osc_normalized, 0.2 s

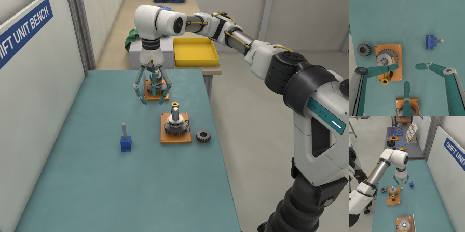R 406 -432 162, 1 2 -100, 69 -72 0, 49, tips 0 -31 199, 27 16 199, -27 15 199. Base. Camera 577 373 723, -24 -75 -62, -95 30 0

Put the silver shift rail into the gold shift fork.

[0.251, 0.103, -0.021, -0.008, 0.006, 0.008, 0.44, 0.000, 0.000, 0.000, 0.000, 0.000, 0.000, 0.000, 0.000, 0.000, 0.000, 0.000, 0.000]
